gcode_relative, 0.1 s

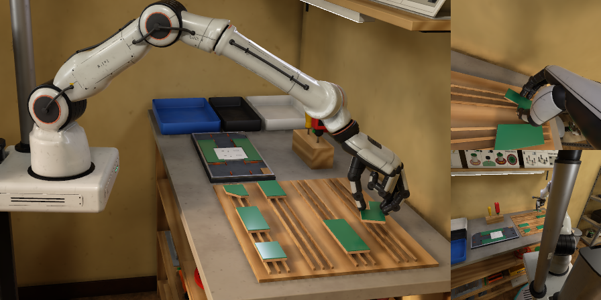R 846 -153 86, 1 1 -100, 98 -20 1, 34, tips 20 40 176, 34 92 178, 9 97 178, -14 60 80, -31 60 72. Base. Camera 444 -1566 726, 3 94 -34, 100 -2 3

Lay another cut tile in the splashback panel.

G91 G1 X-5.5 Y9.7 Z1.2 A0.5 B0.1 C-3.8 S19.0
